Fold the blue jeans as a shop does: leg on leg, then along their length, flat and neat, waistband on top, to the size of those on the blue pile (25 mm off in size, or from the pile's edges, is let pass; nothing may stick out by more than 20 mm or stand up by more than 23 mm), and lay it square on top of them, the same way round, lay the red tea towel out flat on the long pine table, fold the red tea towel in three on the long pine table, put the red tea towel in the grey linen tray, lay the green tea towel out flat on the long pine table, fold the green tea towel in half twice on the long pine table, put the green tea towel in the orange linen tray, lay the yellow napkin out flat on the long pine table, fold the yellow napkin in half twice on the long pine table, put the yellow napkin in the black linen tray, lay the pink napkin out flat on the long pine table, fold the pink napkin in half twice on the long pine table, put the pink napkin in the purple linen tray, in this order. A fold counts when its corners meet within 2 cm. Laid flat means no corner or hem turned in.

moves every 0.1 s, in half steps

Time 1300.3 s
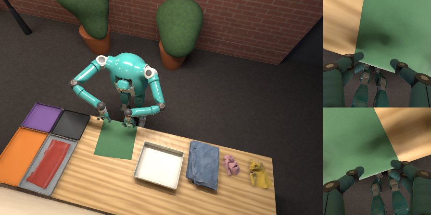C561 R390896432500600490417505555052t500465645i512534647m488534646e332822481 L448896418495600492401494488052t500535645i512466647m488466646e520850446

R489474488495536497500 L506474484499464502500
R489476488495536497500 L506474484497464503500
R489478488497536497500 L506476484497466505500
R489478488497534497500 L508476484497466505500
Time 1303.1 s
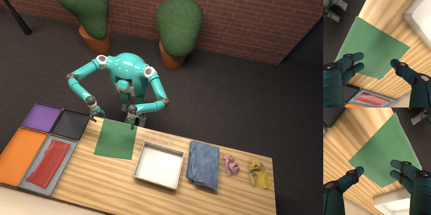C561 R385858417506598480574509567052t500465645i512534646m488534646e331806483 L455858403486598485536491407053t500535645i512466647m488466646e526827443

L500496500
hold
R500500500500500500500
hold
B502500500
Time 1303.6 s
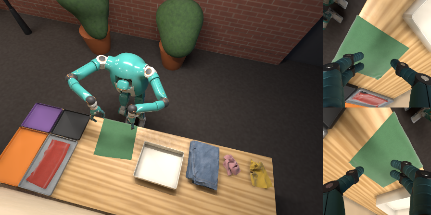C561 R385857417506598480575508565052t500465645i512534646m488534646e331805483 L455857403486598485538492408053t500535645i512466647m488466646e526827443

B510501500
B522501501
B536502501
B548503501
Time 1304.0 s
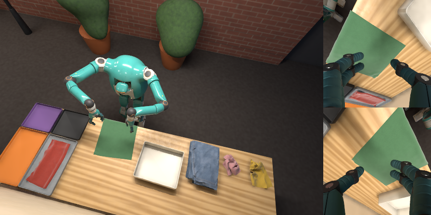C561 R384857407506598480575509566052t500465645i512534646m488534646e329805475 L453857393486598485538491408053t500535645i512466647m488466646e524827435

B556504501
B560504501
B560504502
B557504502
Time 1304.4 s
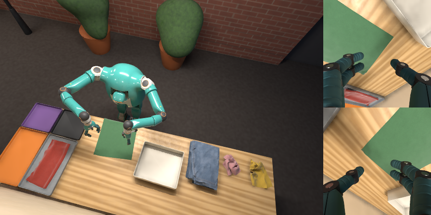C561 R380857380506598480575508566052t500465645i512534646m488534646e325805449 L450858367486598485538492408053t500535645i512466647m488466646e520827410

B550503501
R500500502 B539502500
B526502501
B513501501
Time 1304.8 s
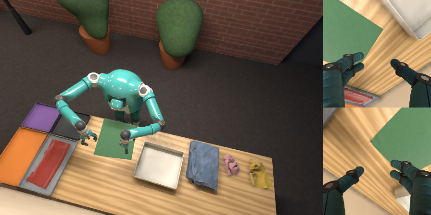C561 R377858364506598481574508566052t500465645i512534646m488534646e322805431 L447858351486598486539492408053t500535645i512466647m488466646e518827393

hold
hold
hold
hold
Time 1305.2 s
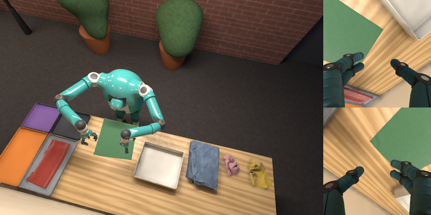C561 R377857365506598480574509566052t500465645i512534646m488534646e322805430 L447857352486598485539491408053t500535645i512466647m488466646e518827392

hold
hold
hold
hold
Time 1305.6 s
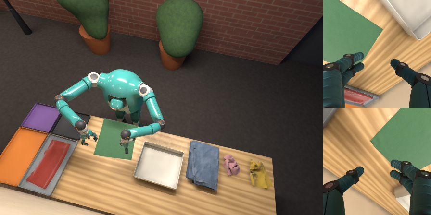C561 R377857365506598480574509566052t500465645i512534646m488534646e322805430 L447857352486598485539492408053t500535645i512466647m488466646e518827392

R500512498502500500500 L500512498502500500500
R500530498504500499500e490534484 L500530498504500499500e503522487
R500548498504500499500e481558474 L500546498504500499500e507542476
R498560499e476574469 L500558498e510558471
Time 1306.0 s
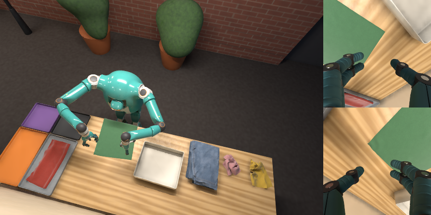C561 R377867364507598484575506566052t500465645i512534646m488534646e321813427 L447867351487598488538494408053t500535645i512466647m488466646e518832390

R500544498498500500500e477566475 L500546498e511552477
R500544502e482566477 L500544502500500500500e507552480
R500538502e487560480 L500538502e506548480
R502532500e490554482 L500534500e504546483
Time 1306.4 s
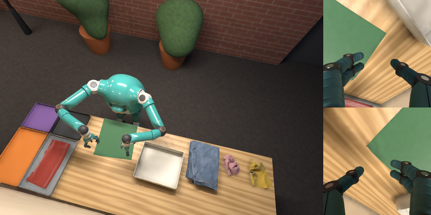C561 R377876364507598483574507566052t500465645i512534646m488534646e316827422 L447876351487598488539494408053t500535645i512466647m488466646e520843385

R500534500e490556484 L500534502e503546485
R500534500e492554485 L500532500498500500500e503544487
R500534502e493554487 L500532500e503544487
R500534500498500500500e495556487 L500536500e501546487
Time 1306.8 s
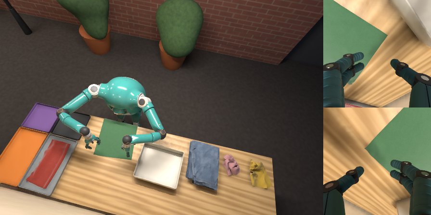C561 R377884365507598482574507566052t500465645i512534646m488534646e314839419 L447884352487598487539493408053t500535645i512466647m488466646e521853382

R500534500e495556489 L500534500e500546490
R500530500e498550490 L500530500498500500500e500540492
R500528500e498546490 L500528500e502536493
R500528500498500500500e498548490 L500530502e500536492
